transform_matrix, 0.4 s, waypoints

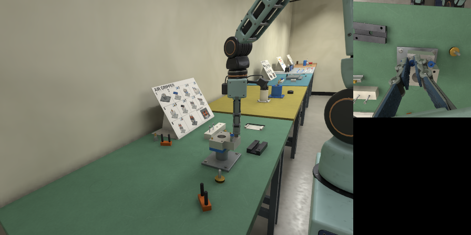R 341 -158 139, 0 0 -100, -31 95 0, 12. Base. Camera 115 488 400, 58 -76 -30, -80 -59 -8
matrix: -0.950 -0.312 0.000 0.341 -0.312 0.950 0.000 -0.158 0.000 0.000 -1.000 0.139; gripper: 0.012
base: 0.000 0.000 0.000

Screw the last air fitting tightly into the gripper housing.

matrix: -0.991 -0.130 0.001 0.341 -0.130 0.991 0.001 -0.157 -0.001 0.001 -1.000 0.138; gripper: 0.027
